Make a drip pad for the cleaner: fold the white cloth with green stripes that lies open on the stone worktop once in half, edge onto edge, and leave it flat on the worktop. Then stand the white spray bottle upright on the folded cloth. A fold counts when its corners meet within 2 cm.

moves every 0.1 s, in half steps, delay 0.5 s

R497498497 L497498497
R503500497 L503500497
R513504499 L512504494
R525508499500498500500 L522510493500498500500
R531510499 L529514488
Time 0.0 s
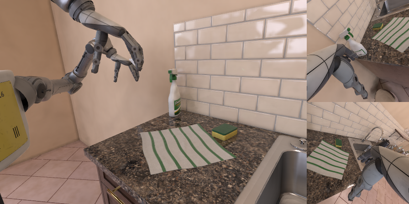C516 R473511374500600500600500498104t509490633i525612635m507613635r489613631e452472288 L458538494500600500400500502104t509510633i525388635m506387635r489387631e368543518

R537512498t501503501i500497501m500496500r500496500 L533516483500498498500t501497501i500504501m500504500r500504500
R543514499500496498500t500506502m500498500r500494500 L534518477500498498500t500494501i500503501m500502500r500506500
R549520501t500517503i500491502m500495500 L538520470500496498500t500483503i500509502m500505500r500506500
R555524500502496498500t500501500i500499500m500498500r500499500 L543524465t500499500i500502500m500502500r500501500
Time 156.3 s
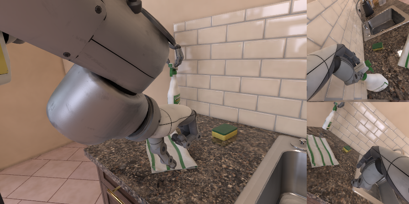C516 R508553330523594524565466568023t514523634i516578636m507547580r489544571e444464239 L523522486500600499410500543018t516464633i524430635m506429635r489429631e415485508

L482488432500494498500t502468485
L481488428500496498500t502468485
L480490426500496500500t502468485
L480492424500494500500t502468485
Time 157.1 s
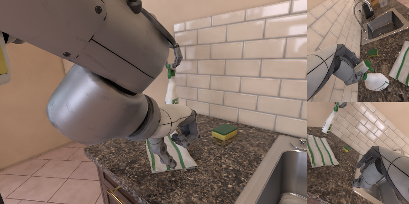C516 R508553330523594524565466568023t514523634i516578636m507547580r489544571e444464239 L518521461501600500407501538018t516464633i524430635m506429634r489429632e415487507

L481496422500494500500t502468485
L483496422500494500500t502468485
L482494426500496500500t502468485
L481494430500496500500t502468485
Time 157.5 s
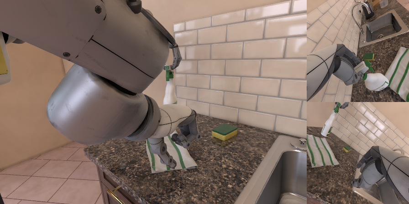C516 R508553330523594524565466568023t514523634i516578636m507547580r489544571e444464239 L514521445500600500406501533018t516464633i524430635m506429634r489429632e419491504

L480494432500496500500t502468485
L482496436500496500500t502468485
L483496441500496500500t502468485
L483498447500496500500t502468485
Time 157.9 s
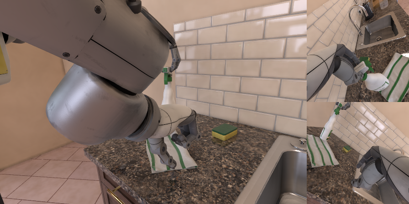C516 R508553329523594524565466568023t514523634i516578636m507547580r489544571e444464239 L511521429501600500404501529018t516464633i524430635m506429634r489429632e426496499

L486498452500496500500t501468485
L487498458t501468485
L489496465500498500500t501468485
L490498471t501468485
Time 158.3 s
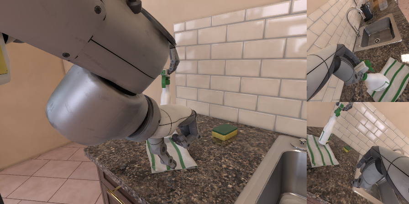C516 R508553329523594524565466568023t514523634i516578636m507547580r489544571e444464239 L508522416501600500403501526018t516464633i524430635m506429634r489429632e433500492

L492496480500498500500t501468485
L494496488t501468485
Lt501468485
Lt501468485
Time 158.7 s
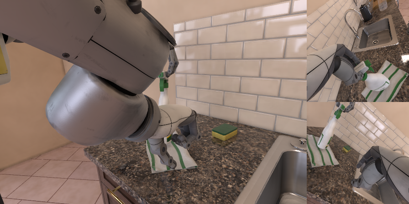C516 R508553329523594524565466568023t514523634i516578636m507547580r489544571e444464239 L505522406500600500403500524018t516464633i524430635m506429634r489429632e438503485

Lt501468485
Lt501468485
Lt501468485
Lt501468485
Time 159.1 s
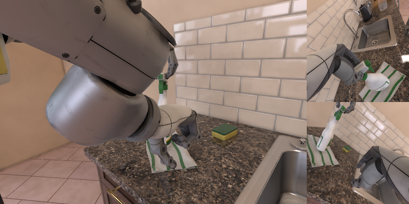C516 R508553329523594524565466568023t514523634i516578636m507547580r489544571e444464239 L505523402500600499403500522018t516464633i524430635m506429634r489429632e441504482

Lt501468485
Lt501468485
L496494501t501468485
Lt501468485
